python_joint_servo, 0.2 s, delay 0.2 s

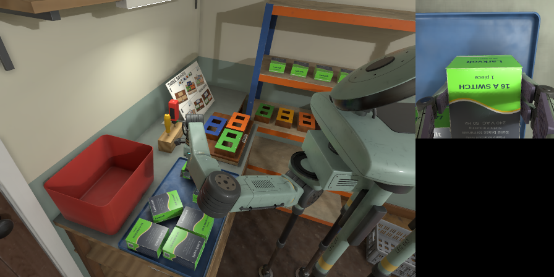R joints -32 109 85 114 72 86 -62, 619 -204 50, 1 -1 -100, -35 -94 0, 84. Torso joints 618. Base. Camera 588 548 788, -3 -80 -60, -100 -1 6
arm.servo_j([-0.556, 1.902, 1.490, 1.986, 1.249, 1.502, -1.077])
arm.gripper.move(0.084)
torso.move(0.618)
base.move(0.000, 0.000, 0.000)

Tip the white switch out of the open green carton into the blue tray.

arm.servo_j([-0.478, 1.886, 1.504, 1.888, 0.988, 1.679, -1.068])
arm.gripper.move(0.078)
